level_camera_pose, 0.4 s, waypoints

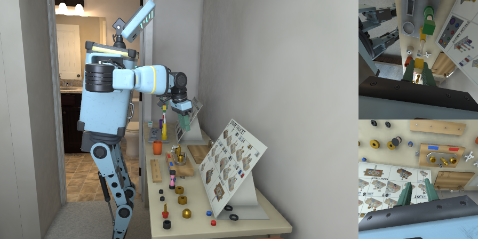R 38 271 1049, 23 97 12, -44 0 90, 33. L -84 284 1591, 3 92 -39, 100 0 7, 20. Base. Camera 1317, 1 22 98, 100 -4 0
R510568512523597512456500590033 L479571648503592461600500507020 B500500500

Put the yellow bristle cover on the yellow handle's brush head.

L479573648503592461600500507000
